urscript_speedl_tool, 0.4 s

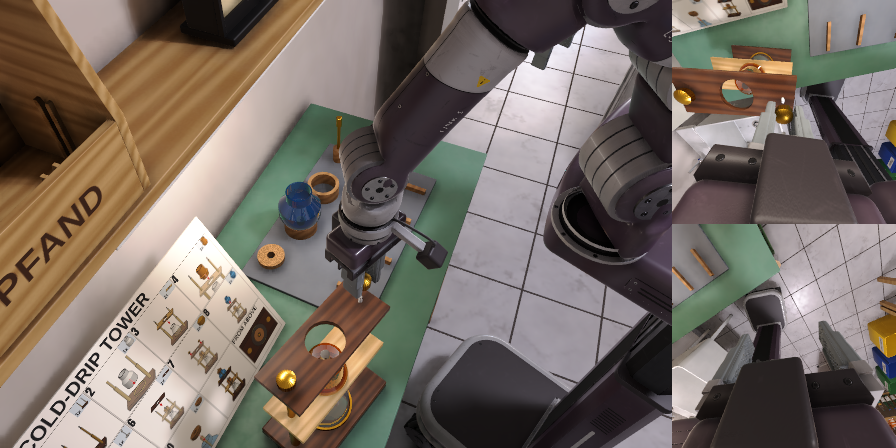R 448 625 938, 0 100 0, 67 0 74, 94. L 44 621 389, 0 100 0, 72 0 70, 25. Base. Camera 959, 1 79 61, 100 -1 0

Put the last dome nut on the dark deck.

speedl(in_tool([0.000, 0.001, 0.000, 0.00, 0.00, 0.00]), a=5) # right
rq_move(0) # right
speedl(in_tool([-0.003, -0.001, 0.039, 0.00, 0.00, 0.00]), a=5) # left
rq_move(211) # left
set_base([0.000, 0.000, 0.000])
